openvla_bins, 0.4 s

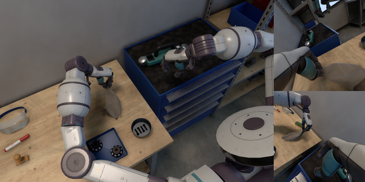R 179 -101 1038, 3 56 83, -78 -51 37, 40, tips 21 28 154, 30 88 155, 6 88 155. L -173 -33 1164, 4 58 81, -82 49 -31, 0, tips 19 -50 153, 29 -65 155, 7 -57 152. Camera 1032, -3 -57 -82

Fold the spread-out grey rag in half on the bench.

128 128 128 128 128 128 86 128 128 128 128 128 128 128 128 128 118 115 173 128 128 128 0 128 128 128 128 128 128 128 128 128
